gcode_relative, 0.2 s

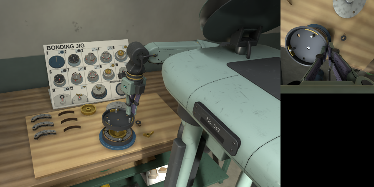R 506 124 126, -1 5 -100, 35 -94 -5, 5. Base. Camera -271 462 726, 77 -37 -52, -39 -92 8

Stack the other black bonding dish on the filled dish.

G91 G1 X0.9 Y0.1 Z-1.8 A0.0 B0.0 C0.0 S0.0
